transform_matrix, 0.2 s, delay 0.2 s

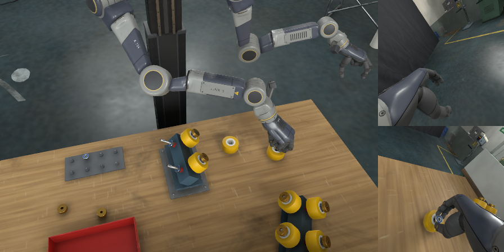R 496 260 51, 0 0 -100, 71 70 0, 14, tips 14 32 124, 24 61 126, 6 61 125, -10 43 56, -22 42 51. L 266 699 80, 19 16 -97, -49 -84 -23, 62, tips 15 -8 124, 24 -85 125, 6 -85 125, -10 -40 67, -21 -39 59. Base. Camera 1009 -188 870, -63 16 -76, 26 97 0
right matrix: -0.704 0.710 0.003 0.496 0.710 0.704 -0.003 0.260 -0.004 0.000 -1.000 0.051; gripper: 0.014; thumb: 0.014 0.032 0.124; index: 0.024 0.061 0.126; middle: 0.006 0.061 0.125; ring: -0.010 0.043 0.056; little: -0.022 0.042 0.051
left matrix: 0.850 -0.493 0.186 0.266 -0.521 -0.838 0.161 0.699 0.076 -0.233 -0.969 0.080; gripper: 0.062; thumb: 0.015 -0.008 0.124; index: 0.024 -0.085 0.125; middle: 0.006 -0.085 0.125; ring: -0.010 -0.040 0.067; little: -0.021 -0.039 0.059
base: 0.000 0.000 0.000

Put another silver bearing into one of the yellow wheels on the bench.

right matrix: -0.705 0.710 -0.009 0.497 0.710 0.705 0.014 0.262 0.017 0.003 -1.000 0.050; gripper: 0.000; thumb: 0.017 0.044 0.121; index: 0.022 0.052 0.123; middle: 0.007 0.058 0.123; ring: -0.011 0.043 0.056; little: -0.021 0.042 0.051
left matrix: 0.850 -0.493 0.186 0.266 -0.521 -0.838 0.160 0.699 0.077 -0.233 -0.969 0.080; thumb: 0.015 -0.009 0.124; index: 0.024 -0.084 0.125; ring: -0.010 -0.040 0.066
